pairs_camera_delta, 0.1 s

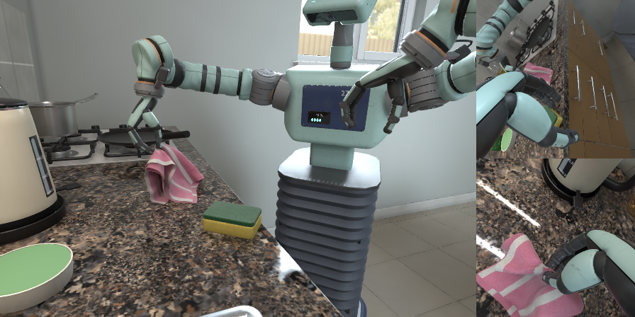R -185 -24 640, 47 85 24, -86 50 -9, 1, tips 13 35 103, 18 48 104, 3 49 104. L 228 -60 488, -9 97 24, 78 22 -58, 45, tips 13 -11 105, 18 -69 105, 3 -68 106. Camera 266, 2 -96 -28

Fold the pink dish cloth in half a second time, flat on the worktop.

R: position x=-37 y=+28 z=+1 rotation rx=+3.2 ry=+0.1 rz=+0.0 grip=-1 thumb thumb_x=+1 thumb_y=+8 thumb_z=-4 index index_x=-1 index_y=-7 index_z=-3 middle middle_x=+0 middle_y=-2 middle_z=-1 | L: position x=+1 y=+0 z=+0 rotation rx=+0.1 ry=+0.0 rz=+0.0 grip=+1 thumb thumb_x=+0 thumb_y=+0 thumb_z=+0 index index_x=+0 index_y=+0 index_z=+0 middle middle_x=+0 middle_y=+0 middle_z=+0
